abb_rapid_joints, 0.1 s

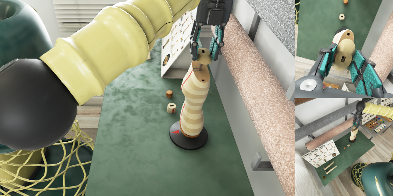R joints 122 26 86 90 119 100 -37, 702 2 354, 0 0 -100, 97 23 0, 43. Torso joints 404. Base. Camera 678 -607 698, -16 73 -66, 98 22 1
MoveAbsJ [121.7,25.8,86.4,90.2,119.0,100.1,-37.3], vmax, fine, tool0;
g_MoveTo 42.5;
Set_torso [404.4];
Set_base [0.0,0.0,0.0];

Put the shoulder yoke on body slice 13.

MoveAbsJ [121.6,25.9,86.4,90.5,118.9,99.9,-37.2], vmax, fine, tool0;
g_MoveTo 36.8;
Set_base [0.0,0.1,0.0];
